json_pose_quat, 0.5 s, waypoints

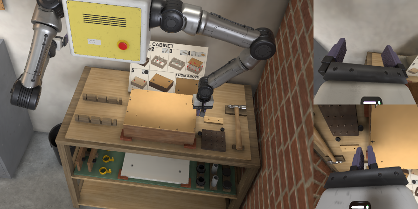R 46 -420 182, 0 0 -100, -16 99 0, 13. L 249 342 392, 97 5 -22, 3 -100 -8, 94. Base. Camera -1106 -267 1416, 69 4 -73, 11 -99 5
{"right": {"position": [0.046, -0.420, 0.182], "rotation": [0.000, 0.079, -0.997, 0.000], "gripper": 0.013}, "left": {"position": [0.249, 0.342, 0.392], "rotation": [0.041, -0.780, 0.015, -0.624], "gripper": 0.094}, "base": [0.000, 0.000, 0.000]}

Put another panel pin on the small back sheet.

{"right": {"position": [0.035, -0.472, 0.122], "rotation": [0.001, 0.002, -1.000, 0.000]}}
